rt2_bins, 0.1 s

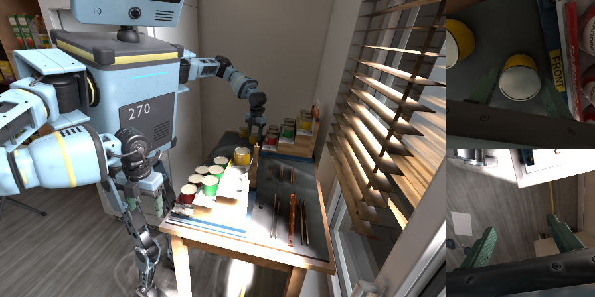R 298 -247 108, 0 1 -100, 97 25 0, 77. L 312 512 49, 0 0 -100, 96 -26 0, 61. Base. Camera 720 -542 551, -44 77 -46, 86 51 2

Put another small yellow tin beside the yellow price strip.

0 128 128 128 128 128 128 77 128 128 128 128 128 128 206 128 128 128
